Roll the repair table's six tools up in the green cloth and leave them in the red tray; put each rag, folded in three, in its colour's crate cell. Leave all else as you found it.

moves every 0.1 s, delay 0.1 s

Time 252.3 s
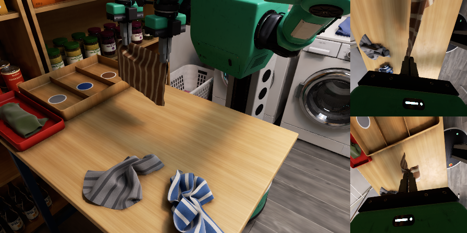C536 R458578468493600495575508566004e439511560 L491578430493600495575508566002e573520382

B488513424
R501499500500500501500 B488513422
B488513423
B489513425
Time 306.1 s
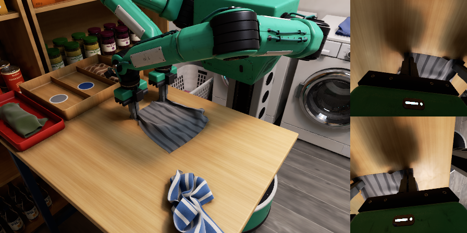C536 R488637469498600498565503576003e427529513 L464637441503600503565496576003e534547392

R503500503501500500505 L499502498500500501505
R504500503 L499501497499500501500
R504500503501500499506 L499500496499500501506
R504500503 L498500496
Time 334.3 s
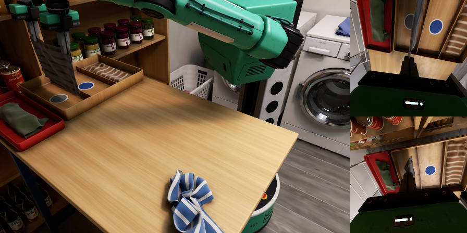C536 R367584491494600493560509579002e440539558 L407584461494600494560509580003e493530419

hold
hold
hold
hold
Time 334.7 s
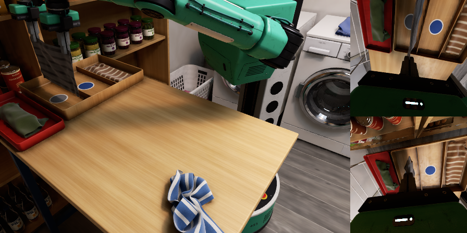C536 R367584491494600493560509579002e440539558 L407584461494600494560509580003e493530419

hold
hold
hold
hold
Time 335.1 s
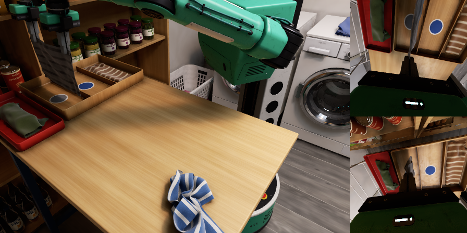C536 R367584491494600493560509579002e440539558 L407584461494600494560509580003e493530419

hold
hold
hold
R503505501 L503505501
R505512503501499499500 L505511503501500499500
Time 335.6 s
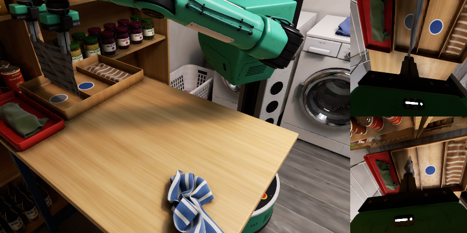C536 R367584491494600493560509579002e440539558 L407584461494600494560509580003e493530419

R506516505502500498500 L506515505502500498500e497508500
R507517505502500498500 L507517505502500498500
R506517504502500499500e498505499 L507518504502500499500
R505516502502500499500 L506517503502500499500
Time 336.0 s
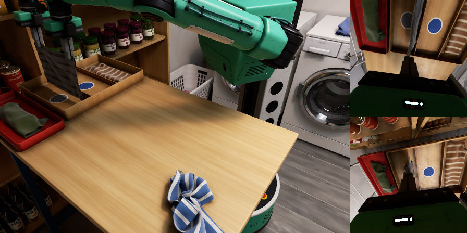C536 R369591493497600495560506580002e439542560 L409591463497600496560506580003e492532418

R502514498502500498500 L503515500502500498500
R500513496502500498500 L500514498502500498500
R498513495502500499500 L497513495502500499500
R497512494 L496513492502500499500
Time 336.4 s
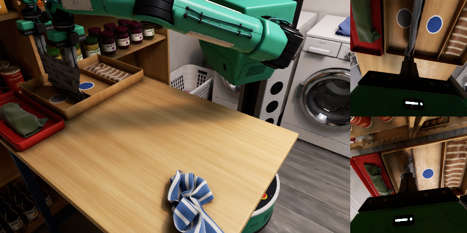C536 R369598493499600499560502580002e438544558 L410598463499600498560502580003e491536416

R496512491 L496512490
R494512489 L494512489e496510502
R493513489499500501500 L493513489499500501500
R493513488 L492513489498500502500
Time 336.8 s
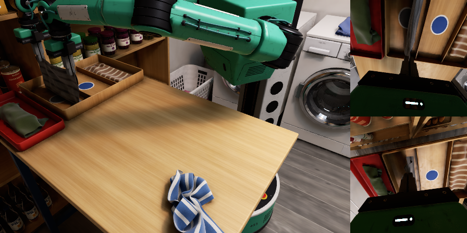C536 R367604490500600500560501580002e437548552 L407604459500600500560500580003e489540415

R493512488499499502500 L492512488498500502500
R493511488498499502500 L493511487
R494510489498500502500 L494510488499500502500
R495510489499500502500 L494510489498500502500
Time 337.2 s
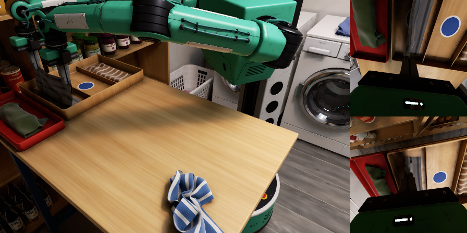C536 R363610484498600497560503580002e437553545 L403610454498600498560503580003e488544415

R495509489498500502500 L494510489498500502500
R494510490498500502500 L494510489498500502500
R494509491498500502500 L495509490498500502500
R496507491498500502500 L496508492498500502500
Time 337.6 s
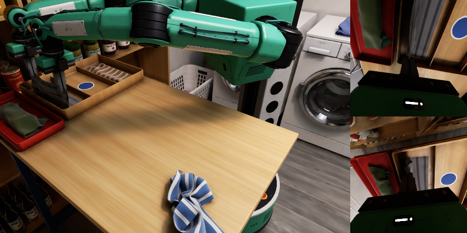C536 R360615480496600495560507580002e437557539 L399615449496600495560507580003e487548415

R497506493499500502500 L496506494498500502500
R498504495499500502500 L497504495
L499501497499500501500
R502499500
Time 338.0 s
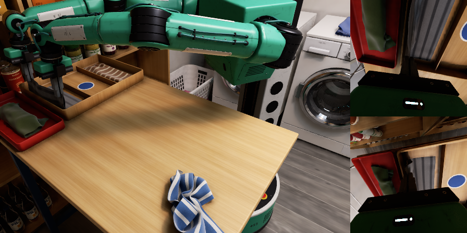C536 R357618476493599492560510579002e438560535 L397619446494600493560510579003e487550415

hold
L502499500
hold
hold
hold
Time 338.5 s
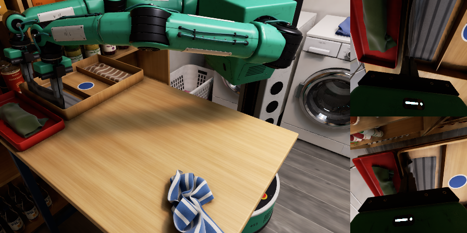C536 R357618476493599492560510579002e437560535 L397619446493599492560511579003e487550415

R503499501
hold
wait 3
R503499501 L502499500
R505501504498500502500 L505501503499500502500e499497503
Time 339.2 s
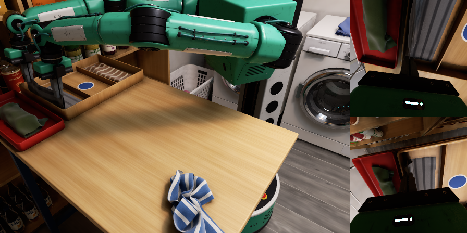C536 R357618476493599492560510579002e437560535 L397619446493599492560511579003e487550415

R508503509496500504500 L508503507497500503500
R510504513495500504500 L510505512495500505500
R511506514494500505500 L511507513494500505500
R511508512493500506500 L510507511494500505500
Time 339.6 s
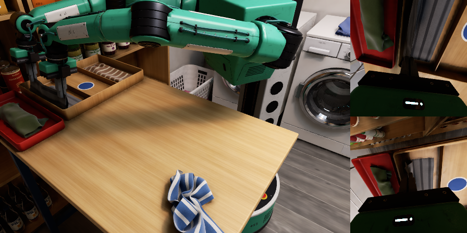C536 R359620480489599488560517579002e436558549 L399621450489599488559517579003e488546415

R511507510493499506500 L510509510494500506500
R511507509493499506500 L510509510493500507500
R510508509493500506500 L509508509493500507500
R509509509493500505500 L508509509494500506500
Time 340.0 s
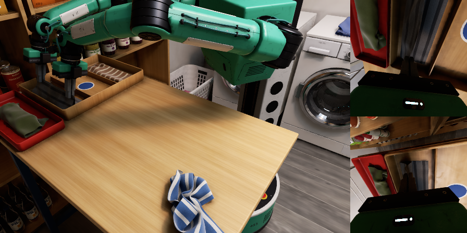C536 R363624485480595477557530577002e436557567 L403625454480595477557530576003e488542418

R508509507494500505500 L508509507494500505500
R507510506495500505500e503504516 L507510507495500504500e496509506
R506511506495500504500e503504514 L506510506496500504500e495512504
R505509505496500503500e502506512 L506509504496500504500e496510504
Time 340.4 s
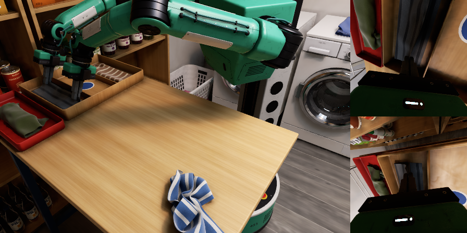C536 R366629489473591469554541573002e437558578 L406629458473591469555541573003e487542421

R505507504497500503500 L505506504497500503500e496509504
R504503502 L504504503
hold
hold
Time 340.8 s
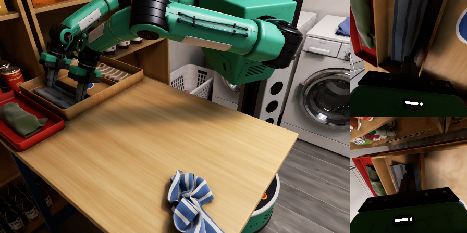C536 R368632491469588464553547571002e438559583 L407633460469588465553546571003e486544422

hold
hold
R501498499
R500498499
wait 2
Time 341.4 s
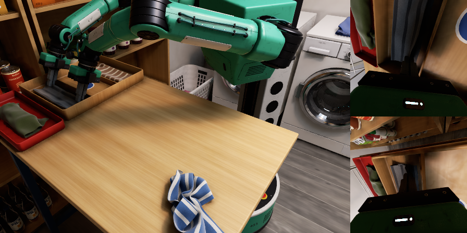C536 R368632490469588464553547571002e438559583 L407633460469589465553546571003e486544422

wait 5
R502498500500500500514 L501499499500500500507
R502498500500500500508
hold
R501499499
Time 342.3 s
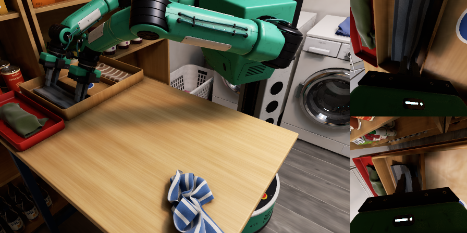C536 R368632491469588464553547571016e438559583 L407633460470589465553546571009e486544422

R501499499500500500508 L501498500500500501508
hold
R502498500 L502498500
hold
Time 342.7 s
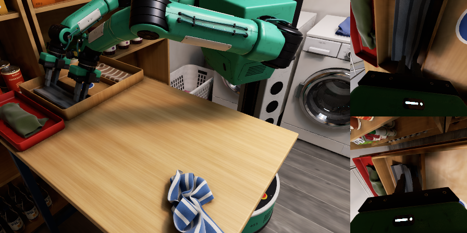C536 R368632490469588464553547571018e438559583 L407632460469588465553547571017e486544422

hold
R502497500501500500500 L502497500501500499500
R502494501502500499500 L502494501502500498500
R503490502503500497500 L503491502503500497500
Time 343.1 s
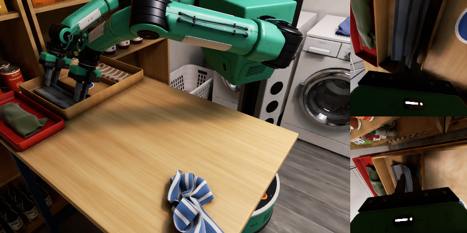C536 R368632491470589465553546571018e438559583 L408632461469589465553546571017e487544422

R503488503504500496500 L503489502504500496500
R503487502505500496500 L503487501505500496500
R504486501506500495500 L503486501505500496504
R504483501506500495500 L503484501506500495500
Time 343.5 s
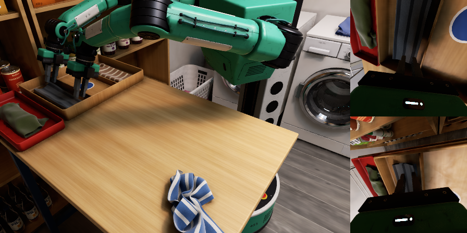C536 R368628492474592470555539574018e438557581 L408628462474592471555539574017e487543419

R502480501506500495505 L503482501506500494500
R502479501507500494500 L503479501506500494500
R503477499507500494500 L504477500507500494500e502498495
R507473496507500494500 L506474496507499494500e504495492
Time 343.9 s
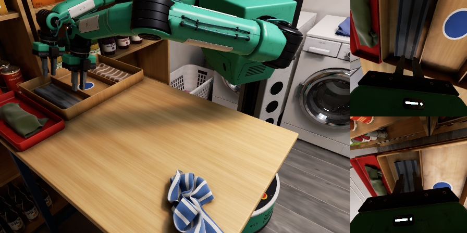C536 R369620493482596479558527577023e438552575 L409620462482596479558527577021e488543416

R510470493507500494503 L510472494507500494505e505494489
R511472492507500494500 L511473492507500494500
R510479493505500495500 L509478494505500495500
R505489496503500498500 L504488496
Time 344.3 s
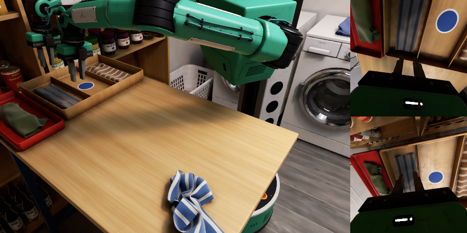C536 R372608490491599490560514579026e438547567 L412609460491599490560513579026e491539411

hold
R501499501
hold
hold
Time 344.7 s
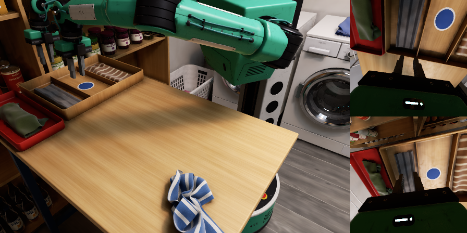C536 R373605490493599492560510579026e438545565 L413606460493599492560510579026e492538410

hold
L502499500
hold
hold
R505500494500503500500 L510499494501498500500
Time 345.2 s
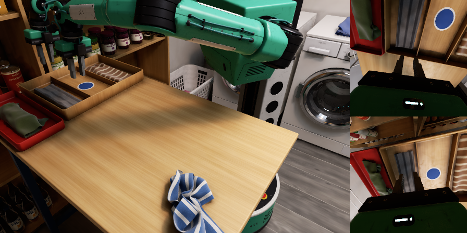C536 R373605489493599492560510579026e438545565 L413606460493599492560511579026e492538410

R508501487500505499505 L519499488501497500505
R511501481500506499500 L525498483501496500500
R512500479500507499500 L528497482502495500500e514492475
R513501478501508499500 L531497481502495499500e517491473
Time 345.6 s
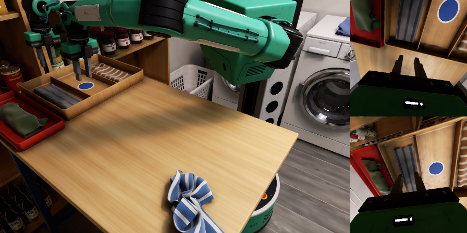C536 R376606484494600493566510575031e438545562 L421606455494600493556509582031e496536402

R514501476501509499500 L534497480501494499500e519493471
R515501474500510498500 L537497477501494499500e522493469
R515501474500510498504 L539497475502493499504e525493468
R516501473501510499500 L541496475502493499500
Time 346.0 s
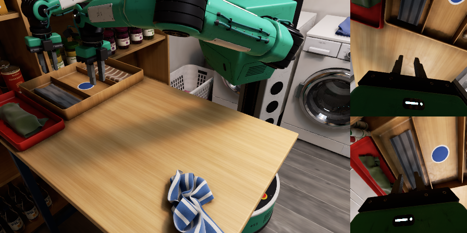C536 R382607473496600494576507564031e438544554 L436605445495600495548507587033e505532389

R517502472501511499500e502499471 L542498476501493499500
R517503471501511499500 L541498476501493499500
R516502472500510499500 L540499475501493498500
R516503472500510498500 L540498475501493498500e532499473
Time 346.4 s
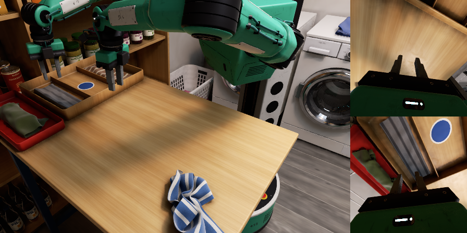C536 R389609460497600497586505551035e439543543 L454604435496600496538505592035e519529375

R515503473501511499505 L540498476501493498505e534499475
R515502474501510499500 L539498477501493499500e535501475
R514501476500509499503 L537498478501494499500e534504477
R513501477500509499500 L534498480501494498500e532505480
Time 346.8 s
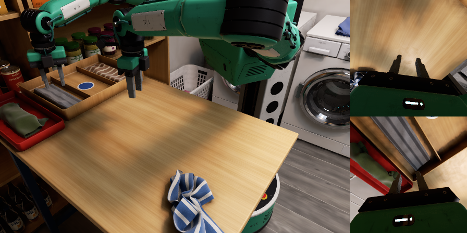C536 R396610448499600498593502537040e441544532 L472604425497600498529503596040e536528363

R512502479501508499500 L531498481501494498500e531506483
R511501482501507500500 L527498483501495499500
R510501485500507500500 L523498486501496499500
R508501488500506499500 L519498489500497499500
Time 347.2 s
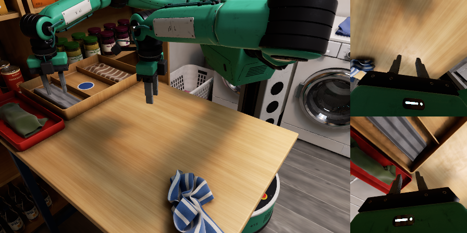C536 R401611439499600500597501525038e444546523 L485603416499600500520500598040e551531355

R505500491500504499505 L515498493500498499500
R504500495 L509499497
R502499500500501501497
hold
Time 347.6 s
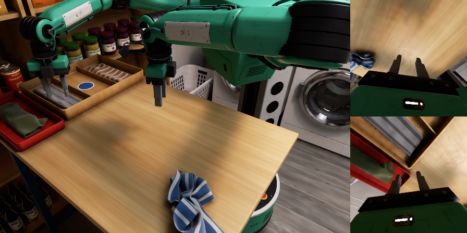C536 R403612435500600500598500520043e446547518 L490603413500600501518499598040e558533352

hold
hold
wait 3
R500499503 L500499503
hold
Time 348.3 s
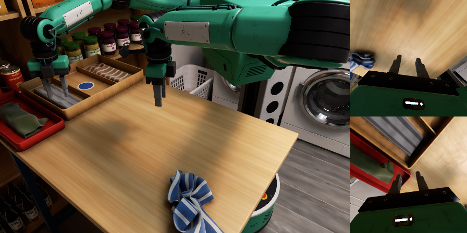C536 R403611435500600500598500520040e446547518 L490603413500600501518499598040e558533352

R500499503
hold
hold
hold
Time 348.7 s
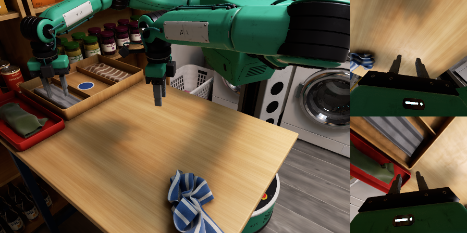C536 R403611436500600500598500520040e446547519 L490603414500600501518499598040e558533352

B500501505
B499501515
B499502526
B499504536
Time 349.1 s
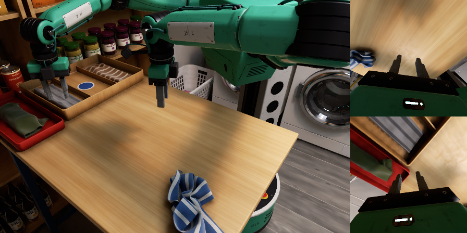C536 R405612430500600500597500523040e446547516 L493603411500600501515499599040e561533352

B498505546
B497505555
B497505562
B497506568
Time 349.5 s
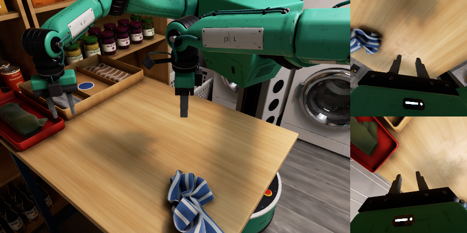C536 R420612404500600500593500537040e447547497 L510603398500600501500499600040e584533350

B497507573
B497507575
B497507578
B497507577
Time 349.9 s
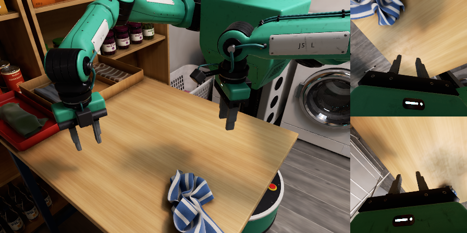C536 R450612370500600500582500557040e455547467 L538603384500600501478499597040e621533354

L499498502 B497507576
B497507572
B497507568
B497506563
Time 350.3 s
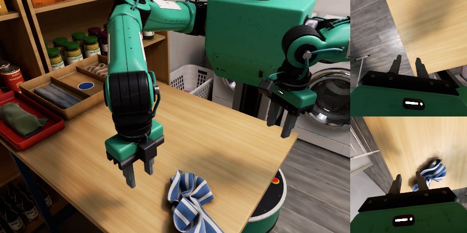C536 R486611343500600500567500574040e469547438 L569603377500600501456499590040e657533366

B497505554
B498504545
B499503536
B499502526
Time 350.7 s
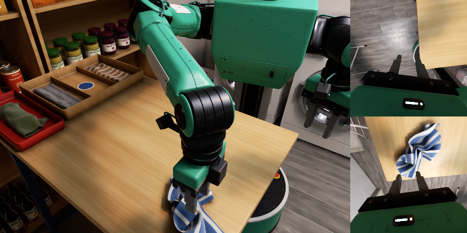C536 R515611330499600500554500584040e484547420 L591603377499600500442499582040e681533381

R499500501 B499502515
hold
hold
hold
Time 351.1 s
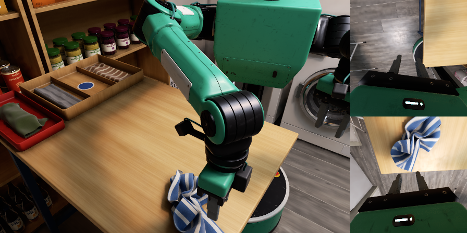C536 R522612327500600500551500586040e489547415 L597603377499600500439499579040e688533386

R497498503499496499500
R495497505498493497503
R492496507497491496500
R491496507496489496500
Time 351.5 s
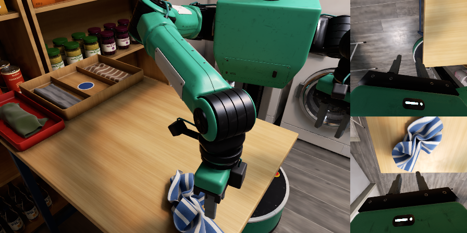C536 R520611328502600498545501589043e486546416 L597603377500600500439499580040e688533386

R490495508496487496495
R489495509495487496500
R489495509494486495500
R489495509494485495500
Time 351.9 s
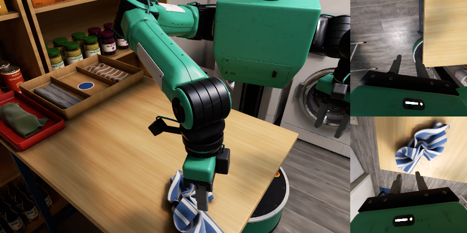C536 R516609331510599492527505596038e476545421 L597603377500600500439499580040e688533386

R488496510494485496500
R488496509494485496500
R489496508493485496503
R490496508492485496500
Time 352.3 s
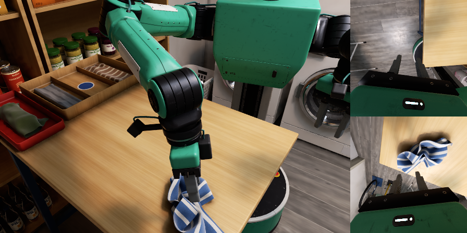C536 R511608335519597486504513599038e465547427 L597603377500600500439499580040e688533386

R490496507492486496495
R491497506492487496500
R492498506492487496500
R493499505492487496500
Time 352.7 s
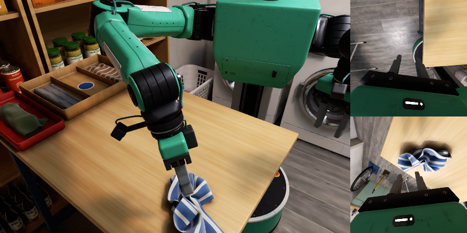C536 R507607337528594479484526595036e455550434 L596603377500600500439499580040e688533386

R493501505491487497500e486510512
R495504504490487496500
R495507504489487496500
R494509504488487496503
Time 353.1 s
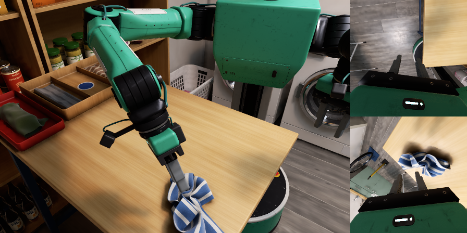C536 R504608338539588473468541586036e448555439 L596603377500600500439499580040e688533386

R494510503487487496500
R495510503487488497500
R496511503487489497496
R496513504487489497500
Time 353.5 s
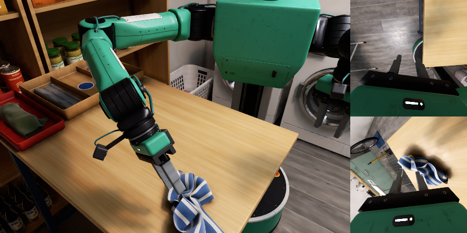C536 R501613339549580465455558568038e442565445 L596603377500600500439499580040e688533386

R496513503488490497500
R497512503488491497500
R497510502489492498500
R497509502491493499500
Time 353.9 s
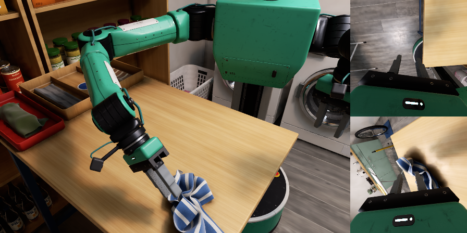C536 R500619340558570459449571549035e437575451 L596603377500600500439499580040e688533386

R498507502492495499500
R498505502494496499500
R499502502496498499500
hold
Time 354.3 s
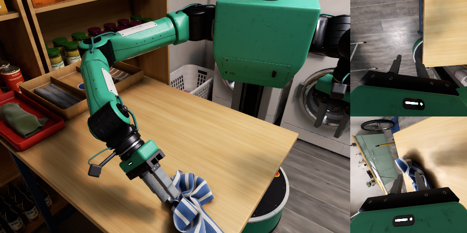C536 R498622340563565456447576537035e436582453 L596603377500600500439499580040e688533386

R501499501500500500500
hold
R501499500500500500503
R503501499
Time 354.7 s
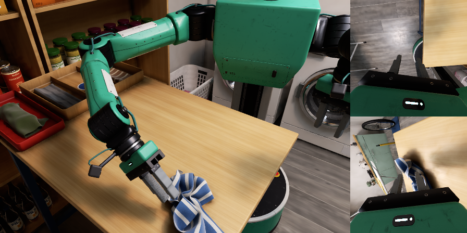C536 R499622340563564456447577537036e436582454 L596603377500600500439499580040e688533386

R506505497500500500495
R508508495
R509509494
R509509494
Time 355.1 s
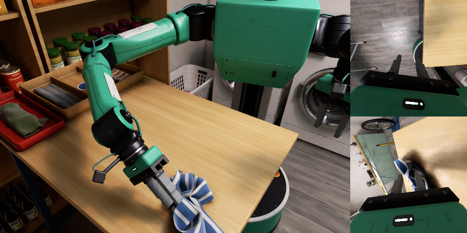C536 R501625338563564456447577537033e437584452 L596603377500600500439499580040e688533386

R509508495
R508506496
R506505496
R504502498
